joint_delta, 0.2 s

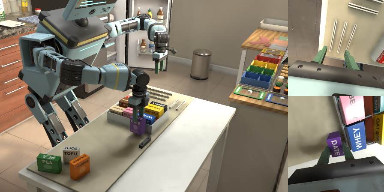R joints 123 29 -103 85 -86 79 62, 571 -155 113, 1 0 -100, 11 99 0, 39. L joints 139 70 -110 119 -85 85 -133, 434 351 168, 0 0 -100, -1 -100 0, 56. Torso joints 381. Base. Camera 1202 -1352 876, -41 81 -43, 88 47 5

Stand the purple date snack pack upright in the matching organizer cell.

R535500521506527541504488
